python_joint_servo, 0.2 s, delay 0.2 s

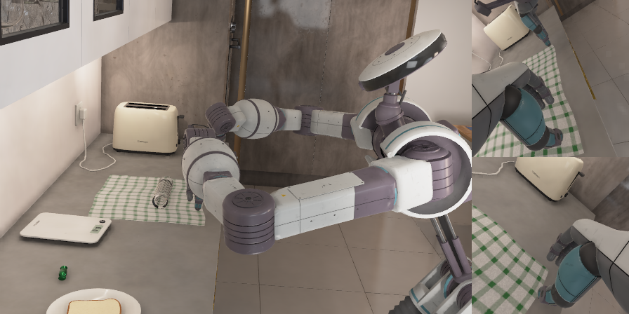R joints 96 65 -66 115 -133 115 -68, 671 -443 63, 1 -2 -100, 26 -96 2, 53, tips 21 21 153, 30 94 155, 6 95 154. L joints 107 29 -78 105 82 -60 -3, 665 -123 63, 1 -2 -100, -23 97 -2, 52, tips 22 -22 153, 30 -94 154, 6 -94 154. Torso joints 420. Camera 523 1632 726, 2 -96 -28, -100 -4 7
right.servo_j([1.675, 1.135, -1.152, 2.006, -2.316, 2.005, -1.187])
right.gripper.move(0.053)
right.move_thumb(0.021, 0.021, 0.153)
right.move_index(0.030, 0.094, 0.155)
right.move_middle(0.006, 0.095, 0.154)
left.servo_j([1.860, 0.503, -1.370, 1.830, 1.437, -1.043, -0.048])
left.gripper.move(0.052)
left.move_thumb(0.022, -0.022, 0.153)
left.move_index(0.030, -0.094, 0.154)
left.move_middle(0.006, -0.094, 0.154)
torso.move(0.420)

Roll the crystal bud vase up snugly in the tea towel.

right.servo_j([1.789, 1.102, -1.340, 1.955, -2.257, 2.007, -1.014])
right.move_thumb(0.022, 0.021, 0.153)
left.servo_j([1.821, 0.523, -1.371, 1.829, 1.501, -1.033, -0.196])
left.move_middle(0.005, -0.095, 0.154)
torso.move(0.422)
